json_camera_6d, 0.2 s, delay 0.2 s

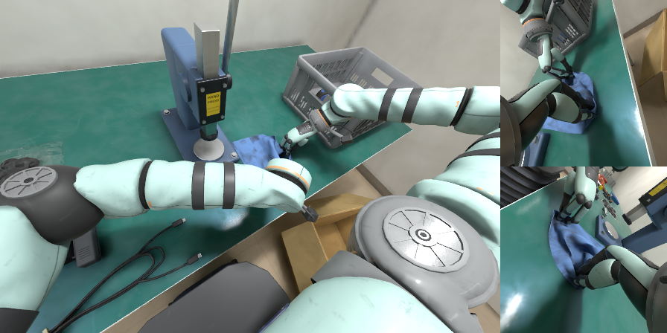R 122 -48 549, -18 52 84, -95 11 -28, 0, tips 12 33 105, 18 41 105, 4 42 105. L 67 54 475, -19 51 84, -38 75 -54, 0, tips 11 -33 105, 18 -42 105, 3 -41 105. Camera 425, 19 -51 -84
{"right": {"position": [0.122, -0.048, 0.549], "rotation": [0.239, 0.848, -0.472, -0.954, 0.114, -0.279], "gripper": 0.000, "thumb": [0.012, 0.033, 0.105], "index": [0.018, 0.041, 0.105], "middle": [0.004, 0.042, 0.105]}, "left": {"position": [0.067, 0.054, 0.475], "rotation": [0.906, 0.420, -0.049, -0.377, 0.750, -0.543], "gripper": 0.000, "thumb": [0.011, -0.033, 0.105], "index": [0.018, -0.042, 0.105], "middle": [0.003, -0.041, 0.105]}}

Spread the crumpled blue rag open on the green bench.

{"right": {"position": [0.129, -0.067, 0.538], "rotation": [0.181, 0.854, -0.488, -0.963, 0.053, -0.264], "gripper": 0.000, "thumb": [0.017, 0.068, 0.086], "index": [0.015, 0.019, 0.093], "middle": [0.004, 0.030, 0.099]}, "left": {"position": [0.067, 0.032, 0.461], "rotation": [0.901, 0.432, -0.028, -0.384, 0.768, -0.513], "gripper": 0.000, "thumb": [0.017, -0.067, 0.086], "index": [0.014, -0.019, 0.092], "middle": [0.004, -0.031, 0.099]}}
